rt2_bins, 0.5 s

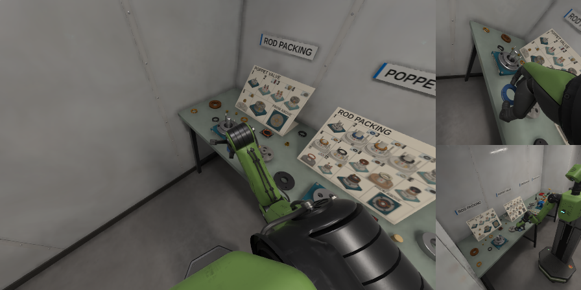R 466 -268 136, 0 0 -100, 86 -51 0, 27, tips 17 19 107, 17 77 108, 6 45 63, -10 43 55. Base. Head -26 49. Camera 119 -34 641, 59 -29 -75, -44 -90 0

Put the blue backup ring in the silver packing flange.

0 128 128 128 128 128 128 224 128 128 128 128 128 128 128 128 128 128 128 128 239 122 106 128 128
